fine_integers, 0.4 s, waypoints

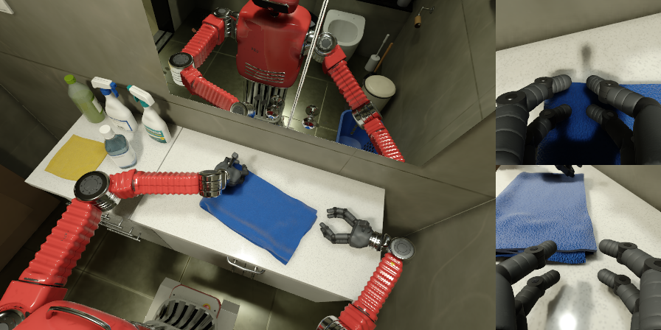R 619 -433 43, 24 90 -38, 97 -26 0, 43, tips 18 -30 147, 18 29 147, -18 29 147, -18 -29 146. L 710 -60 50, 70 -14 -70, -26 -96 -7, 15, tips 18 15 146, 18 -15 146, -18 -15 146, -18 17 147. Camera 257 -206 922, 48 11 -87, 32 -95 5
61906,-43336,4290,-17135,-13127,-11512,4298,1847,-2953,14678,1842,2946,14655,-1842,2931,14653,-1842,-2931,14639,70984,-6005,5036,28269,-4213,11959,1455,1849,1531,14618,1842,-1523,14626,-1842,-1483,14627,-1842,1689,14697

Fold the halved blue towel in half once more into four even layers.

61989,-43351,4345,-17166,-13103,-11488,4342,1847,-2973,14683,1842,2982,14662,-1842,2967,14660,-1842,-2967,14645,71238,-4850,5436,27916,-3826,11665,2441,1849,2122,14642,1842,-2131,14626,-1842,-2112,14629,-1842,2112,14666
